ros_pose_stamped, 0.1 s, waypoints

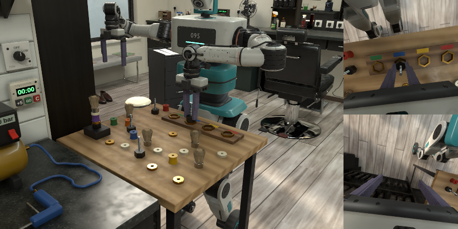R 256 -421 180, 0 0 -100, 0 100 0, 128. L 352 123 47, 0 0 -100, 7 100 0, 31. Base. Camera 1379 803 542, -74 -56 -37, -61 80 0
right_pose: {position: {x: 0.2561, y: -0.4212, z: 0.1800}, orientation: {x: 0.000, y: 1.000, z: 0.000, w: 0.000}}
right_gripper: {position: 0.1280}
left_pose: {position: {x: 0.3525, y: 0.1226, z: 0.0470}, orientation: {x: -0.036, y: -0.999, z: -0.002, w: 0.001}}
left_gripper: {position: 0.0310}
base: {forward: 0.0000, left: 0.0000, turn_left: 0.000}

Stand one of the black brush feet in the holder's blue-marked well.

right_pose: {position: {x: 0.2561, y: -0.4213, z: 0.1800}, orientation: {x: 0.000, y: 1.000, z: 0.000, w: 0.000}}
left_pose: {position: {x: 0.3529, y: 0.1224, z: 0.0452}, orientation: {x: -0.036, y: -0.999, z: -0.002, w: 0.000}}
left_gripper: {position: 0.0000}
base: {forward: -0.0010, left: 0.0000, turn_left: 0.000}
